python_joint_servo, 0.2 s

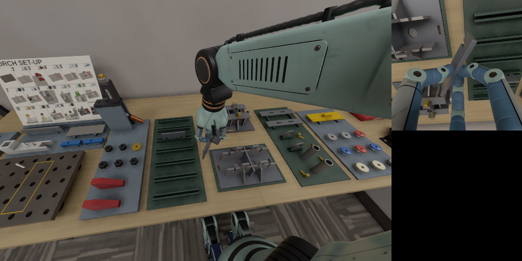R joints -21 -10 111 -5 68 -31, 327 115 164, 1 0 -100, 59 81 0, 1, tips 0 -12 144, 8 4 143, -2 4 145. Torso joints 146. Base. Camera 60 199 536, 64 -9 -77, -14 -99 0
arm.servo_j([-0.371, -0.169, 1.936, -0.086, 1.182, -0.540])
arm.gripper.move(0.001)
arm.move_thumb(0.000, -0.012, 0.144)
arm.move_index(0.008, 0.004, 0.143)
arm.move_middle(-0.002, 0.004, 0.145)
torso.move(0.146)
base.move(0.000, 0.000, 0.000)

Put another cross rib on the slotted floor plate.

arm.servo_j([-0.314, -0.214, 1.974, -0.069, 1.192, -0.759])
arm.gripper.move(0.026)
arm.move_thumb(0.000, 0.011, 0.129)
arm.move_index(-0.018, -0.010, 0.120)
arm.move_middle(0.027, -0.015, 0.115)
